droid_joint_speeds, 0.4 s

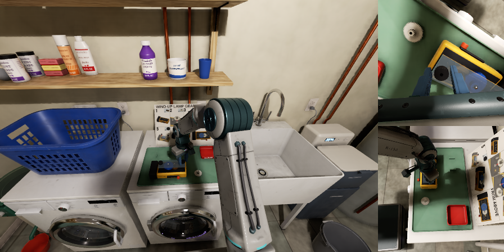R joints -3 34 15 101 -11 46 -10, 559 128 96, 0 0 -100, -55 84 0, 33. Torso joints 538. Base. Camera 12 143 718, 82 -7 -57, -9 -100 0

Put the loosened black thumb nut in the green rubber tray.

[-0.42, -0.03, -0.56, 0.00, 0.42, -0.02, 1.90, 0.70, 0.000, 0.000, 0.000, 0.000]
